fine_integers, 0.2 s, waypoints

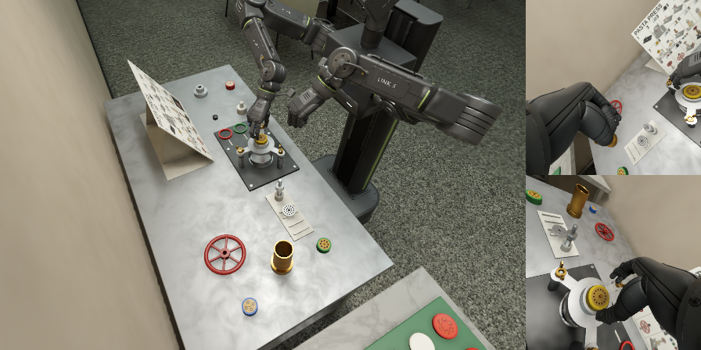R 454 -19 163, 0 0 -100, 87 49 0, 58, tips 12 4 105, 20 75 106, 5 75 106, -8 34 55, -18 33 50. L 441 169 344, 0 -1 -100, -99 16 0, 0, tips 18 -37 67, 15 -39 104, 5 -37 62, -8 -34 55, -19 -33 50. Base. Camera 816 653 916, -29 -53 -80, -88 48 0
45360,-1886,16332,15801,27134,-41,5828,1200,388,10454,2037,7491,10564,491,7460,10554,-842,3430,5521,-1796,3260,4980,44092,16878,34371,20344,-23887,95,0,1803,-3728,6735,1462,-3909,10425,472,-3695,6223,-827,-3368,5528,-1855,-3271,5024,0,0,0

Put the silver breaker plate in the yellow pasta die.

45309,-1904,16771,15804,27136,-52,5856,1206,385,10455,2025,7445,10559,487,7454,10551,-841,3429,5530,-1787,3254,4967,44094,16850,34371,20345,-23889,77,0,1809,-3743,6743,1409,-4020,10472,476,-3655,6263,-825,-3368,5520,-1853,-3271,5017,3,8,-1
